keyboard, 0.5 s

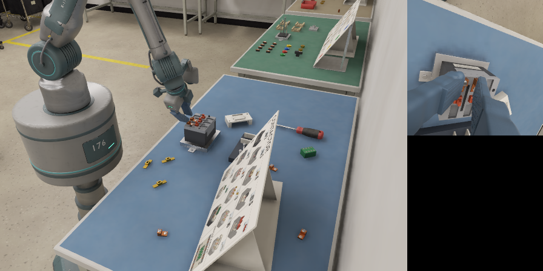R -71 609 1017, 18 90 40, 40 -44 81, 16. Base. Camera 732, -1 57 82, 100 2 0

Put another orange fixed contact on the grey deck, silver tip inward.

> a16 r1 s106 k1 q5 z3
